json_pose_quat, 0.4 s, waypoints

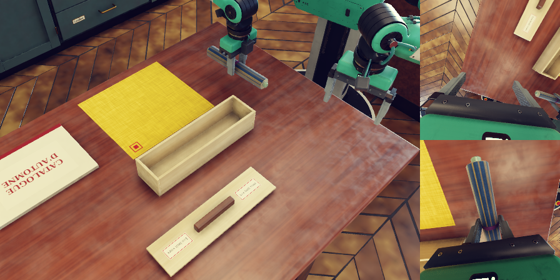R 495 -116 63, 1 0 -100, -99 17 -1, 38. L 637 272 238, 0 0 -100, 0 -100 0, 110. Camera 1382 395 922, -53 -36 -76, -57 82 1
{"right": {"position": [0.495, -0.116, 0.063], "rotation": [0.005, -0.644, 0.765, -0.001], "gripper": 0.038}, "left": {"position": [0.637, 0.272, 0.238], "rotation": [0.000, 1.000, 0.000, -0.001], "gripper": 0.110}}

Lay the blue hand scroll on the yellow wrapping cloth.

{"right": {"position": [0.588, -0.228, 0.065], "rotation": [0.005, -0.633, 0.774, -0.003], "gripper": 0.033}, "left": {"position": [0.637, 0.272, 0.239], "rotation": [0.000, 1.000, 0.000, -0.002]}}
